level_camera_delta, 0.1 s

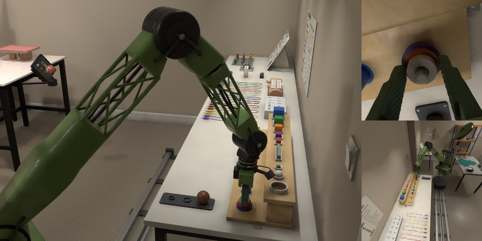R 224 781 1140, 0 100 0, -23 0 -97, 45. Base. Camera 826, 0 38 92, 100 0 0

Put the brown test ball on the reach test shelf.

R500492500
